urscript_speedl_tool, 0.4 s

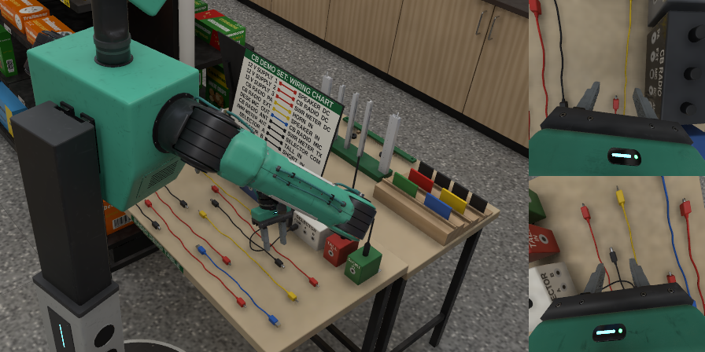R 118 1257 1330, 18 94 -29, -85 0 -53, 46. L -107 1258 1689, -17 94 29, 87 0 50, 63. Base. Camera 1335, 4 60 80, 100 -7 0

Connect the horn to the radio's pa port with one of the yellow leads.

speedl(in_tool([0.006, -0.001, 0.004, 0.00, -0.01, 0.00]), a=5) # right
rq_move(148) # right
speedl(in_tool([-0.006, 0.001, -0.004, 0.00, 0.01, 0.00]), a=5) # left
rq_move(109) # left
set_base([0.019, 0.063, 0.061])
